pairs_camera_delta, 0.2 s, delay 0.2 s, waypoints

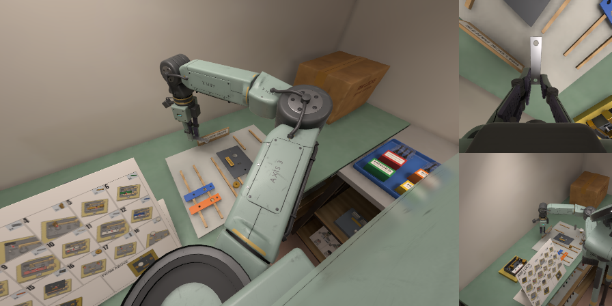R -148 -72 654, 0 67 74, -33 70 -63, 17. Base. Head -30 48. Camera 543, 0 -67 -74

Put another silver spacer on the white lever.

position x=-75 y=+45 z=-41 rotation rx=-0.1 ry=-10.0 rz=-10.6 grip=-6
